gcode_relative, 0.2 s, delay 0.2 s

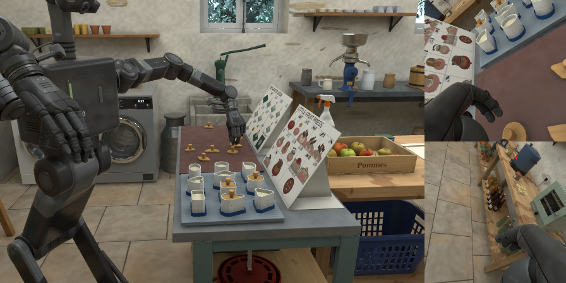R 369 -359 363, 0 0 -100, 100 0 0, 96, tips 15 -12 123, 21 106 124, 4 106 125, -13 107 122, -28 104 102. L 288 636 73, 1 0 -100, -70 71 0, 32, tips 15 -23 124, 24 -71 125, 6 -70 126, -10 -41 66, -21 -40 59. Base. Camera 902 -796 587, -43 85 -32, 89 45 0

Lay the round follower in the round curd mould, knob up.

T2 G91 G1 X-1.6 Y1.3 Z-7.5 A0.0 B0.0 C0.0 S32.3
